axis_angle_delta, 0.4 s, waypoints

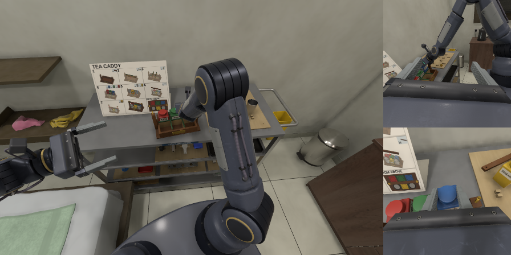R 632 -248 122, 79 -25 -57, -30 -95 0, 40. L 364 96 329, 11 -99 -7, -98 -9 -20, 110. Base. Camera 43 -29 691, 58 -25 -77, -39 -92 0

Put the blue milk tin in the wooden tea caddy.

right position: 0.0 0.0 -2.2; rotation: -0.91 0.39 0.14 0.4; gripper: 2.6
left position: 0.0 -0.1 0.0
base: 0.0 -0.1 0.0
